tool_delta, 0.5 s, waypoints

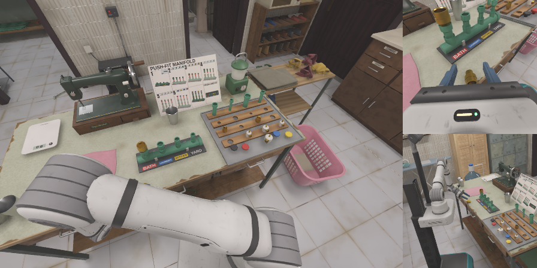R -264 728 296, 30 50 82, 94 -1 -34, 61. Camera 805, 0 78 62, 100 0 0

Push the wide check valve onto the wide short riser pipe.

R448499529518500489500
